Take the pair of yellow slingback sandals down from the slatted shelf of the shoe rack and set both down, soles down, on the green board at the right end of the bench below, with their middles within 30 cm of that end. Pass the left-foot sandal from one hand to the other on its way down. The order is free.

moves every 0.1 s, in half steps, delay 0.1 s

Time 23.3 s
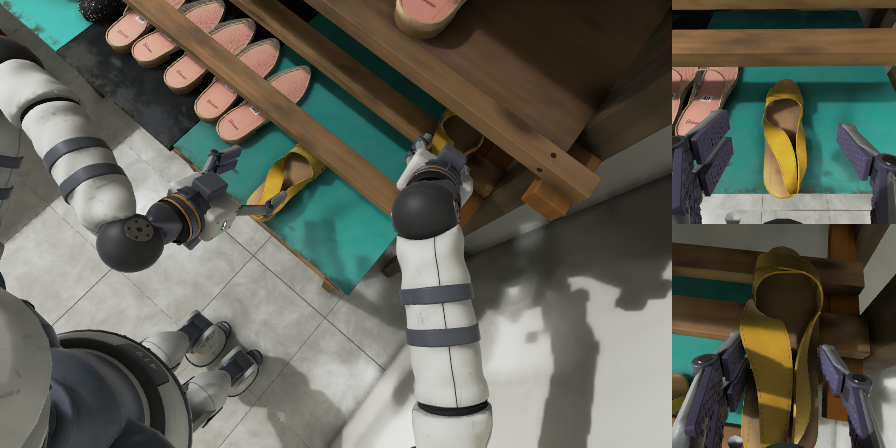C576 R553631308538571559584500446063e531599207 L479645304550561561577500436094e406606320

L500500500499500499500
hold
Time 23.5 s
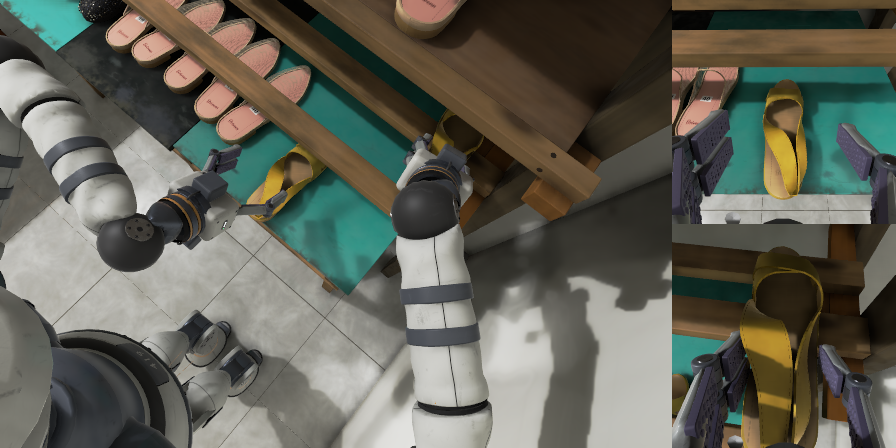C576 R553631308538571559584499446063e531599207 L479645304550561561577500436094e406606320

L500500500
R497498495 L500496500
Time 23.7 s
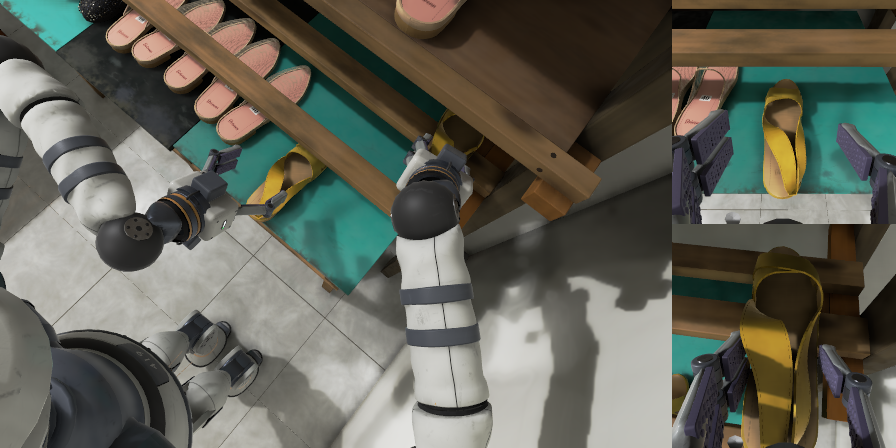C576 R553631308538571559584499446063e531599207 L479645304551561561577500436094e406606320

R492496485500504500500 L500488500e497484495
R482492466500510500500 L500474500e492470491
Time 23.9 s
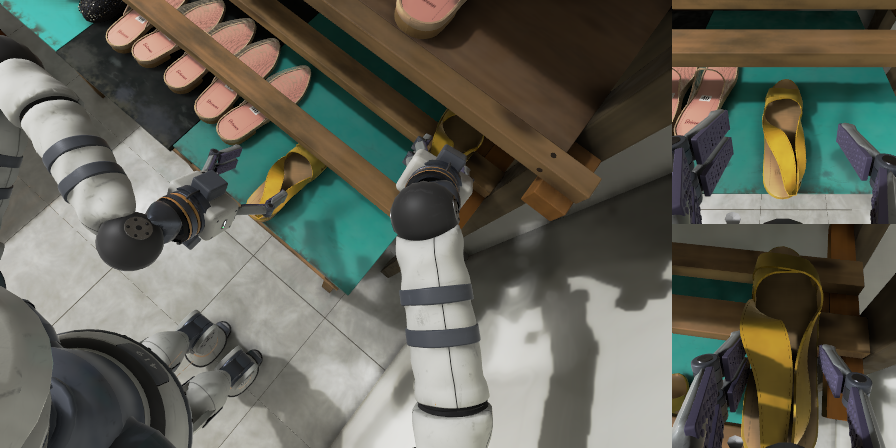C576 R553631307538571559584499446063e532598206 L479644304551561561577500436094e406606320

R471490445500518500500 L500460500e489458485
R460488424500524500500 L500452500e485464490
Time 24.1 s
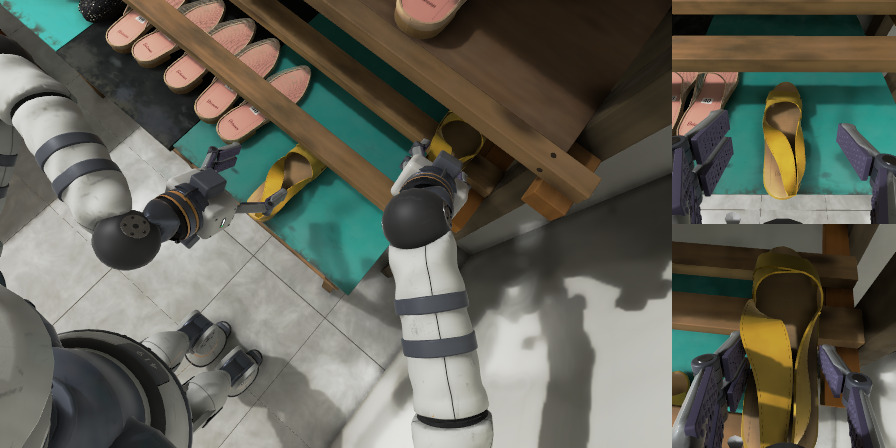C576 R550630302542570557581499441063e532596202 L479640304551561561577500436094e404601319

R451488411499528501500 L500448500
R444490400499532501500 L499452501
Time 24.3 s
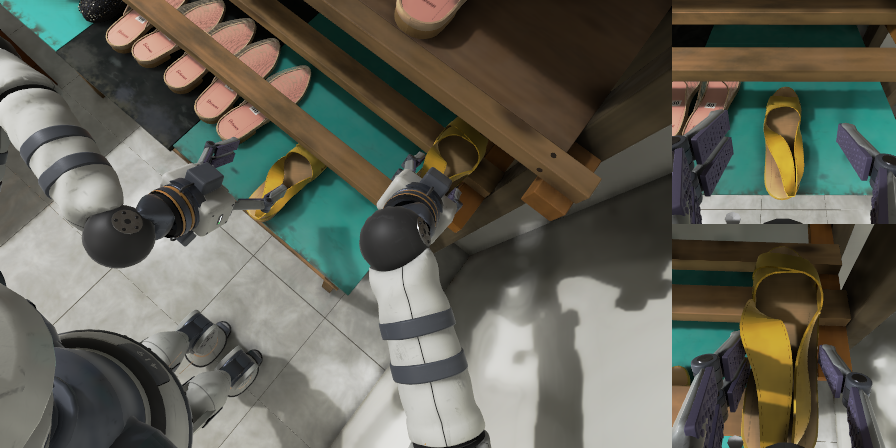C576 R547629296546570555577500436063e532595200 L479637304551561561577500436094e404599319

R443494399499536501500e492476461 L500466500
R441502397499538501500 L500478500
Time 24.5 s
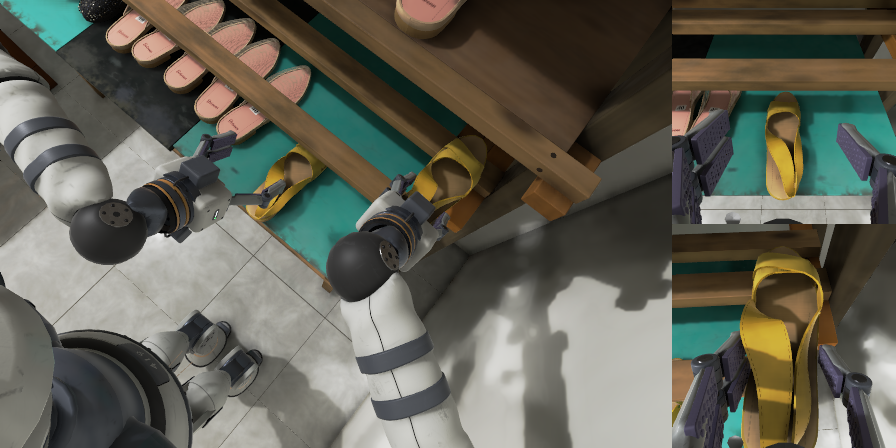C576 R541628286551570550570500428063e531592194 L479632304551561561577500436094e402597318

R442510400497538503500
R440524404497538503500
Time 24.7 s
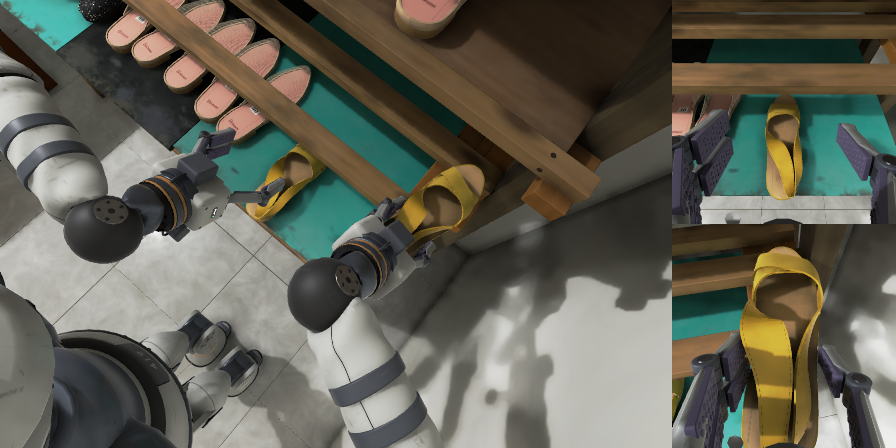C576 R534629274558570542558501419063e530589189 L479630304551561561577500436094e402595317

R439538412496536502500
R439556427496530502500e487484521
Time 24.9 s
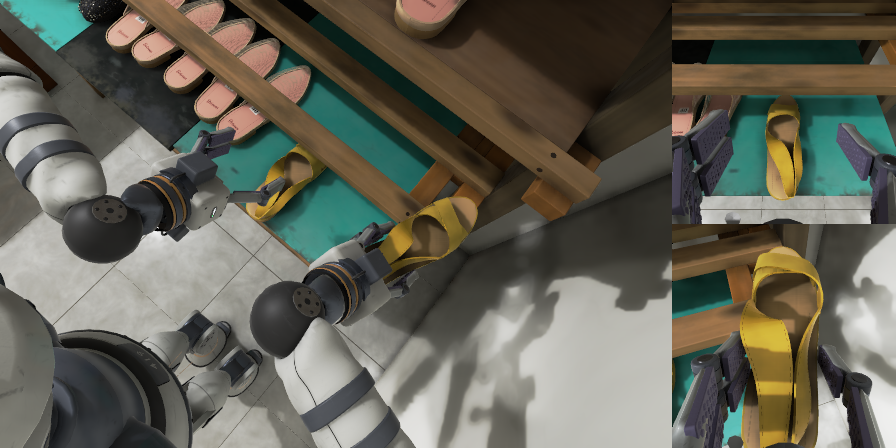C576 R530631267561570537550501414063e529588188 L479630304551561561577500436094e402595317

R438570443497524500500e492494539
R437582466
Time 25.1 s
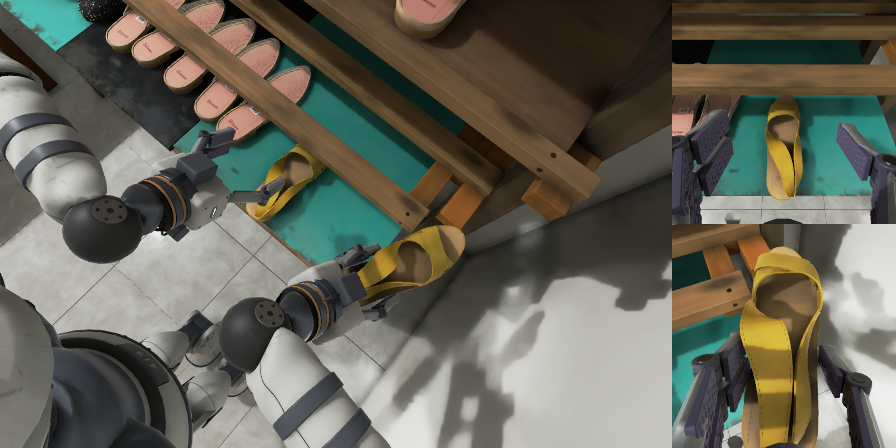C576 R523638259565570529540500409063e527585191 L479630304551561561577500436094e402595317

R440592489497502503500
R447590517497490503500
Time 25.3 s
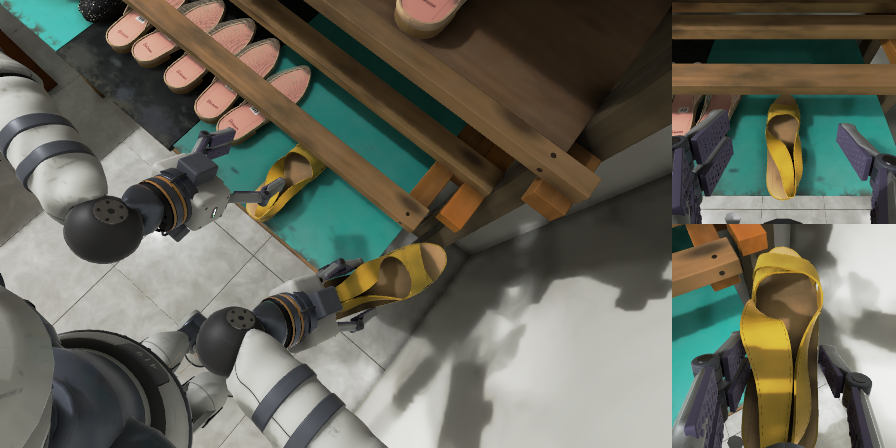C576 R518644258566570528538500408063e527586194 L479631304551561561577500436094e402596317

R454586542499480501500
R464578564499472501500e500536572
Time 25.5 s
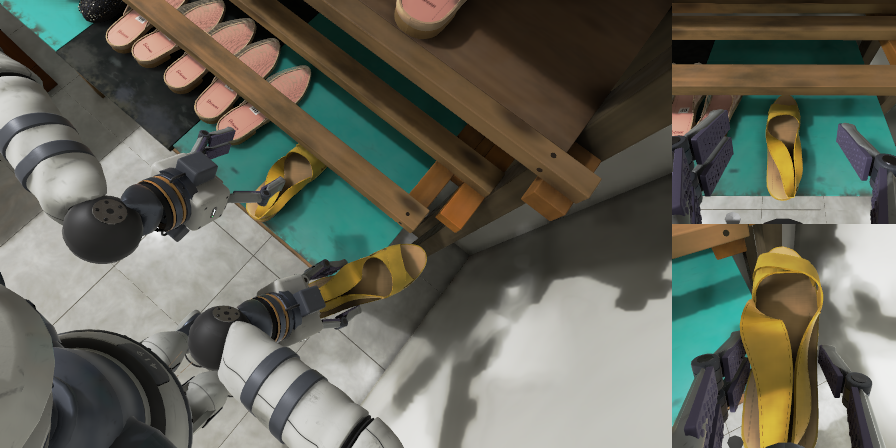C576 R514653260565570529542499409063e526586202 L479630304551561561577500436094e402595317

R475566579500466503500e505544555 Le501504501
R485554586501462501500
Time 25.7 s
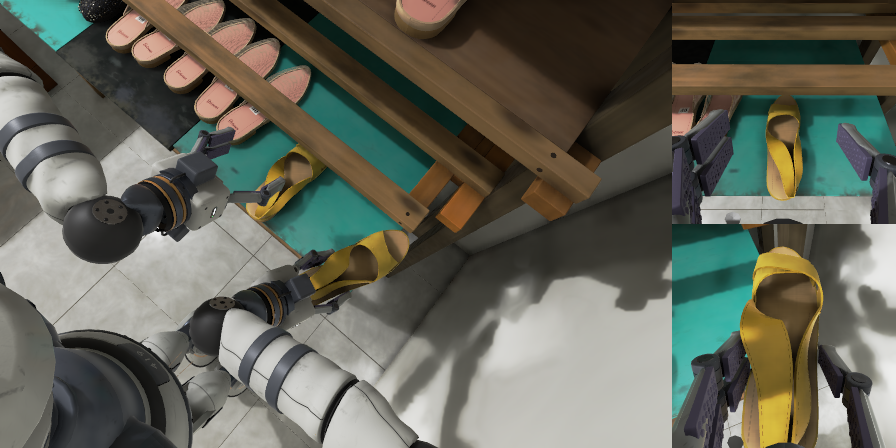C576 R510660266562571535550499413063e525589210 L479630304551561561577500436094e402595317

R493542590503458500500
R496538582501460501500
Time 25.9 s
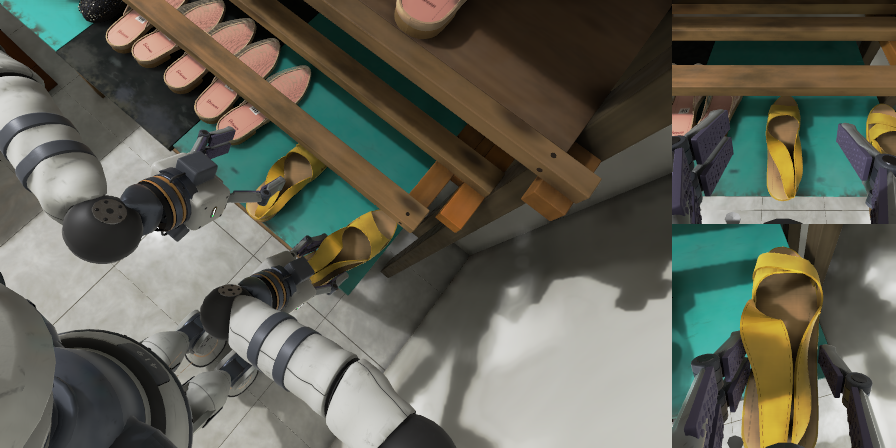C576 R509667277555571544563499422063e525595216 L479630304551561561577500436094e402596317

R500532572501464501500
R503528556501472501500
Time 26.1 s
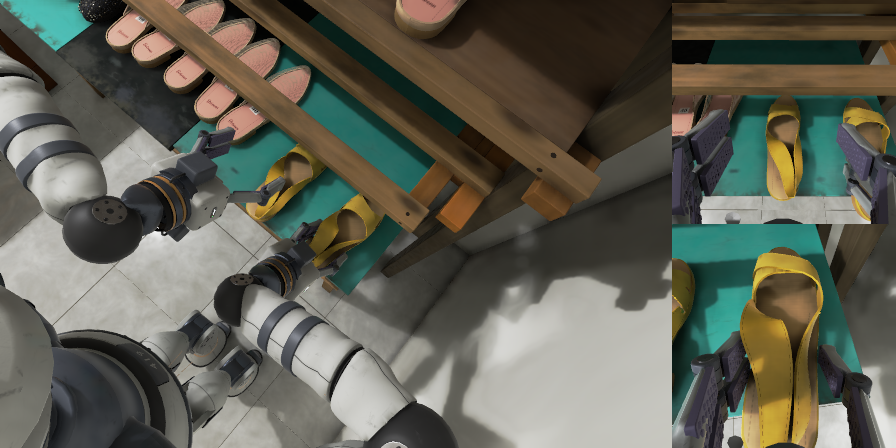C576 R509669283550571549570499429063e526597216 L479630304551561561577500436094e402596317

R502526537501480499500
R500522521501488499500
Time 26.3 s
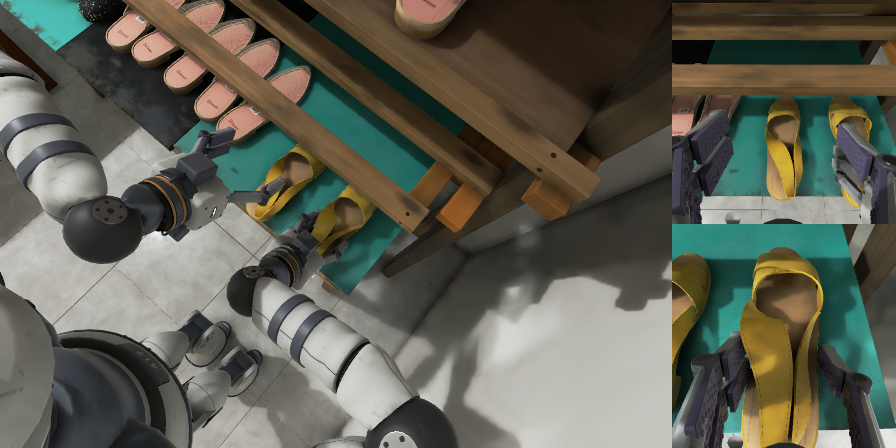C576 R509672288546571553576500435063e527599217 L479630304551561561577500436094e402596317

R499516510
R500510503
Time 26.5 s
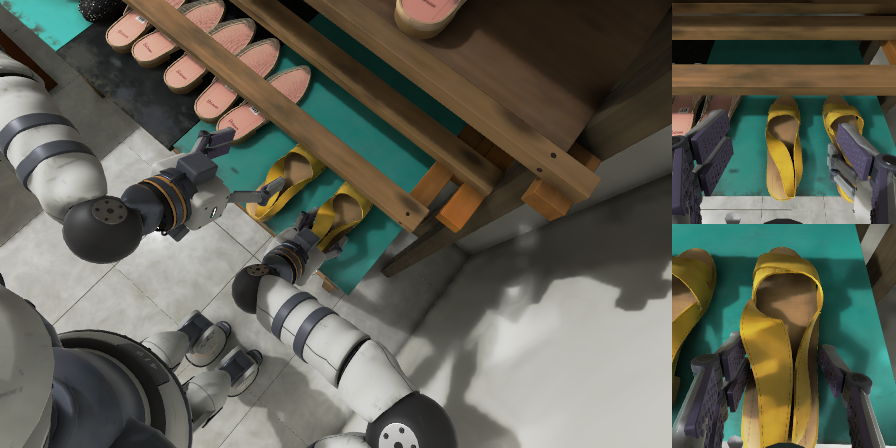C576 R509674290544571555578499438063e527601218 L479630304551561561577500436094e402596317

hold
hold
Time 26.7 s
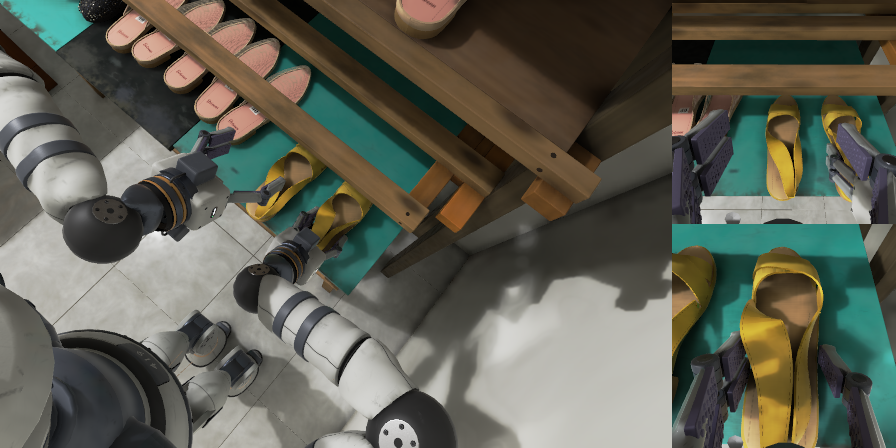C576 R509675290544571555578500438063e527602218 L479630304551561561577500436094e402596317

hold
R500500500500500500525
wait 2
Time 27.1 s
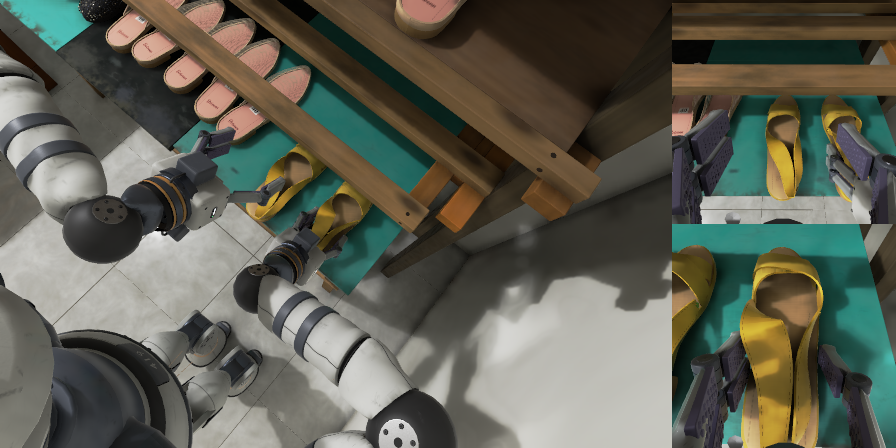C576 R509675290544571555578499438064e527602219 L479630304551561561577500436094e402596317

hold
hold
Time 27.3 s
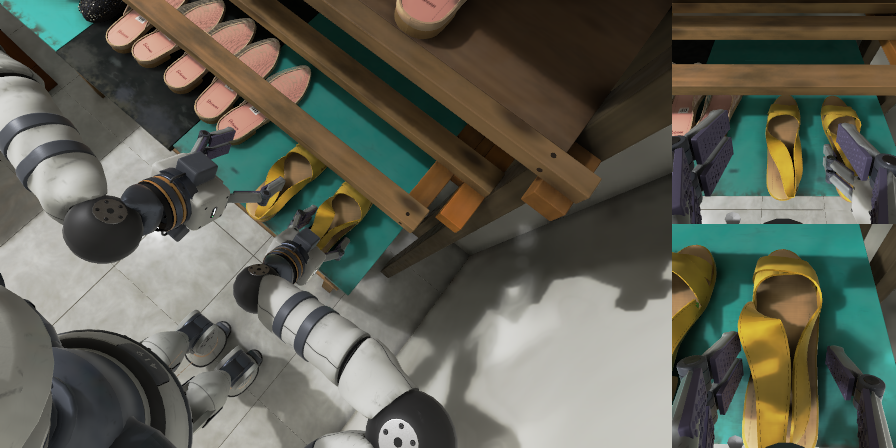C576 R509675290544571555578499438087e527602219 L479630304551561561577500436094e402596317

hold
R498494496
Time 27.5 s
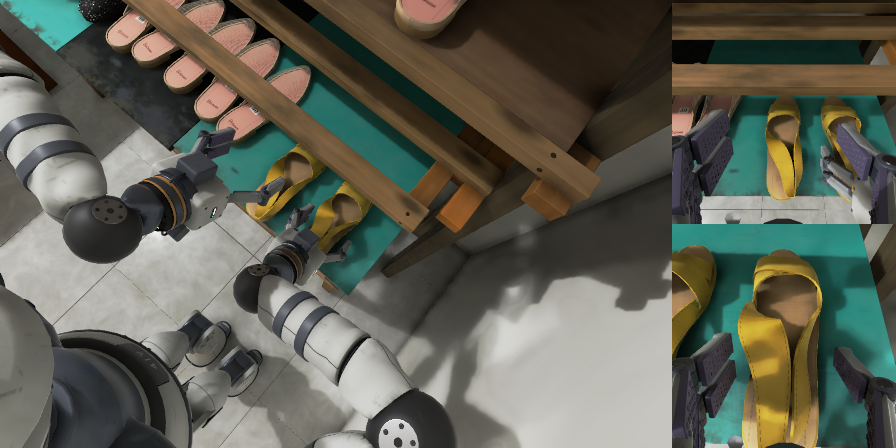C576 R509675290544571555578499438089e527602218 L479630304551561561577500436094e402596317

R494484489
R486466480
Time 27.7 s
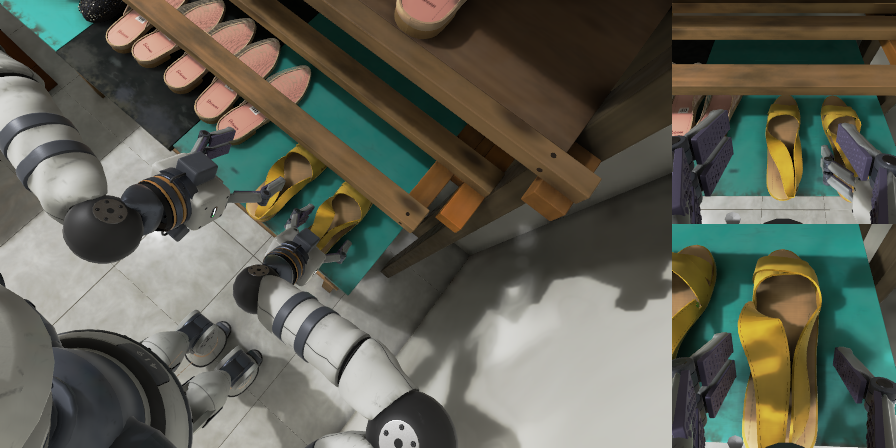C576 R509675289544571555578499438089e527602218 L479630304551561561577500436094e402596317

R478446467e501470472
R485428460e503456452
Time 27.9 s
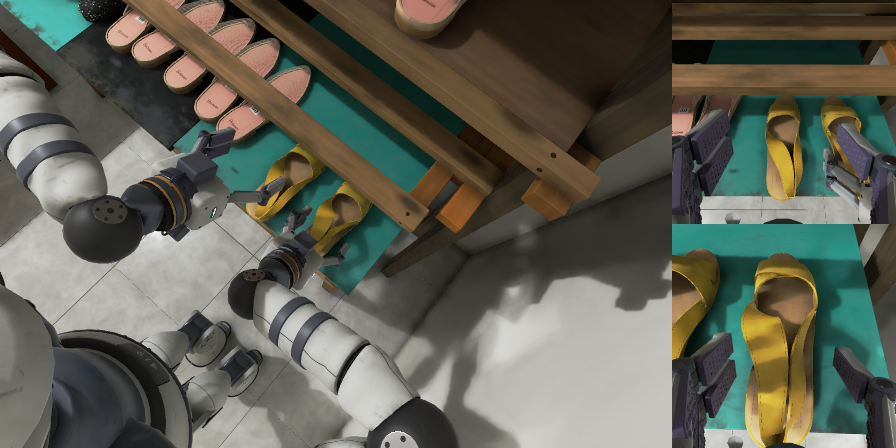C576 R507671287544570555578500438089e527599217 L479630304551561561577500436094e402596317

R503414457e506450430
R523406462e508454413 Le500500500
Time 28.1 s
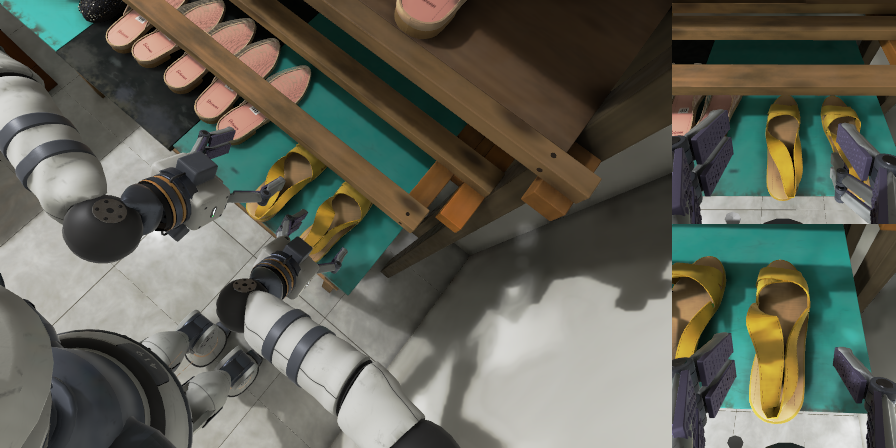C576 R506661282544570556579500438089e528593209 L479630304551561561577500436094e402596317

R535402464499500501500e508464403
R536412468e508478413
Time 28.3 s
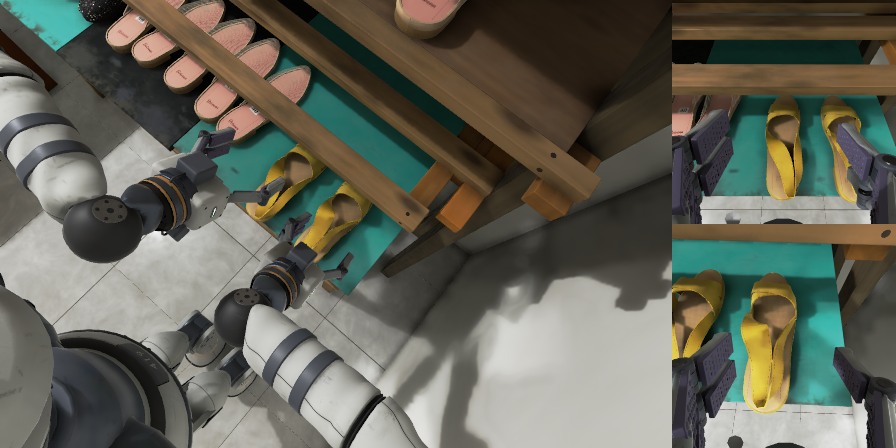C576 R508654279544570556579500438089e528591205 L479630304551561561577500436094e402596317

R528434477
R518460486500502500500
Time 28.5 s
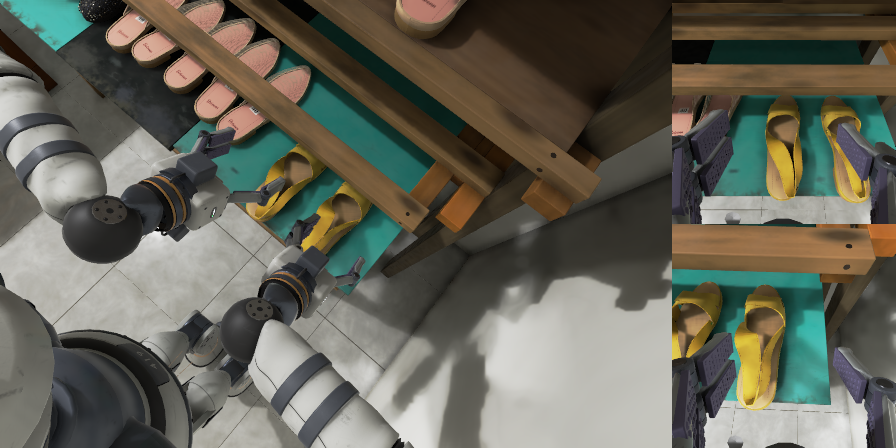C576 R512646276543571556579500439089e529589196 L479630304551561561577500436094e402596317

hold
R503494500
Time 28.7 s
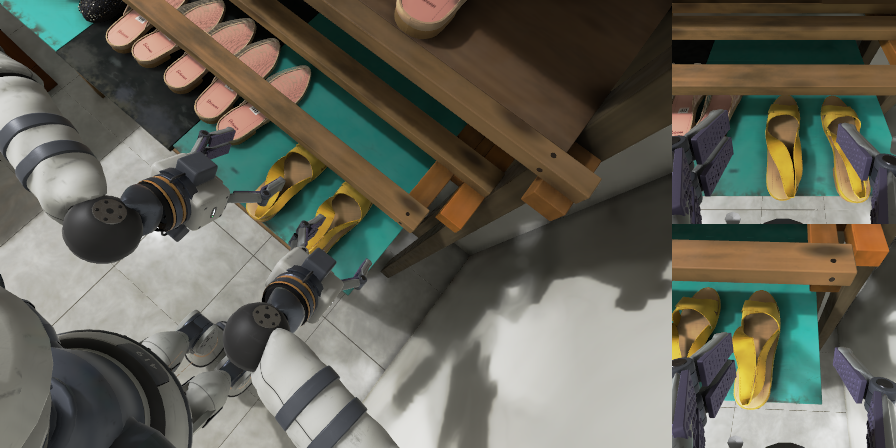C576 R513643275543571556579501438089e529588191 L479630304551561561577500436094e402596317

hold
hold
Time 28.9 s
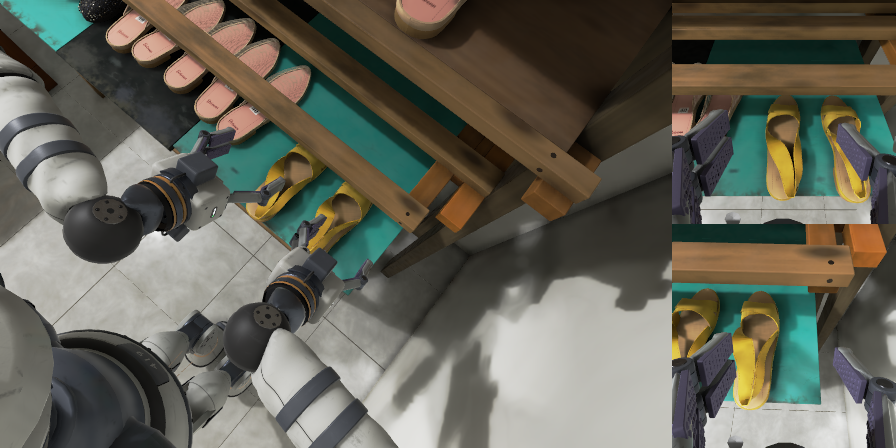C576 R513643275543571556578500438089e529588191 L479630304551561561577500436094e402596317

hold
hold
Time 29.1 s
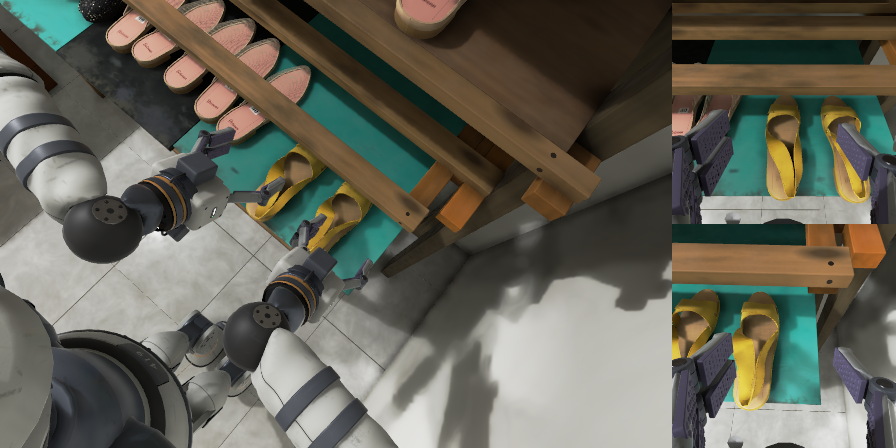C576 R513642275544571555578500438089e529588191 L479630304551561561577500436094e402596317

hold
hold
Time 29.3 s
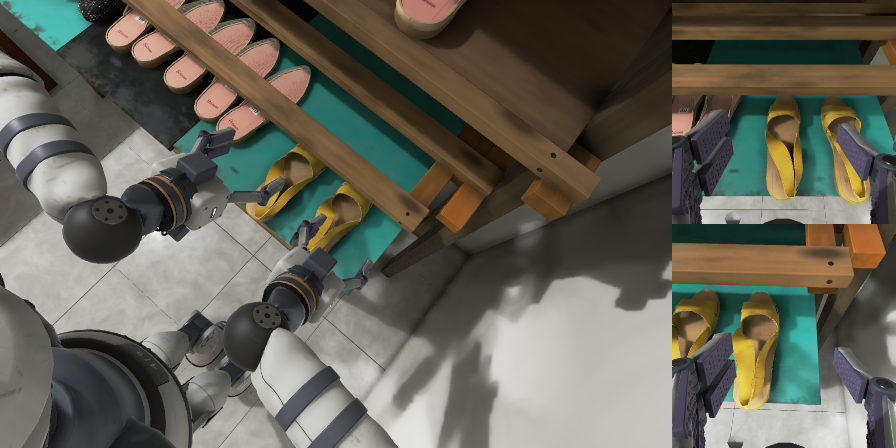C576 R513642275544571555578500438089e529588191 L479630304551561561577500436094e402596317

hold
hold
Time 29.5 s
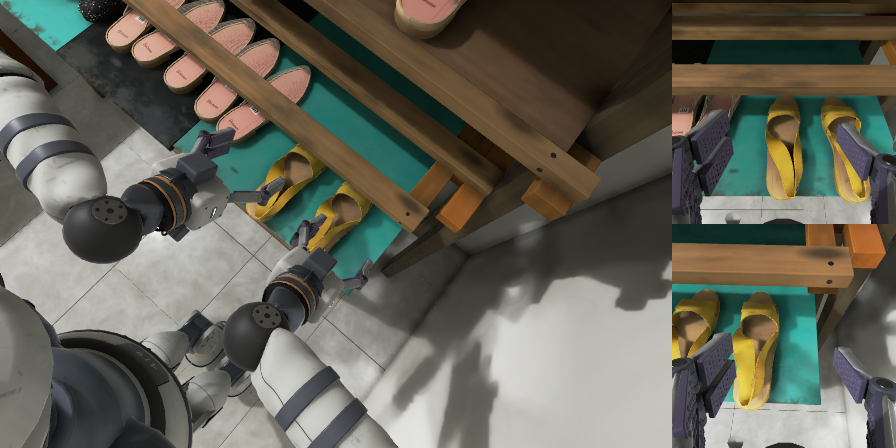C576 R513642275544571555578500438089e529588191 L479630304551561561577500436094e402596317

hold
hold
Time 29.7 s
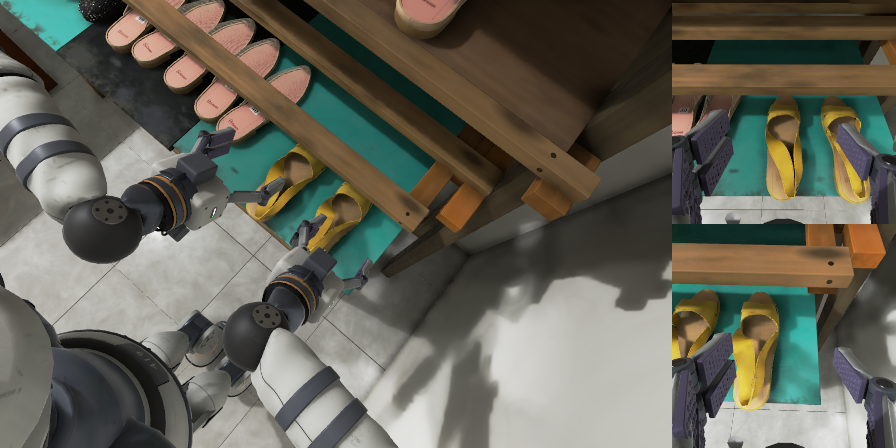C576 R513642275544571555578500438089e529588191 L479630304551561561577500436094e402596317

done
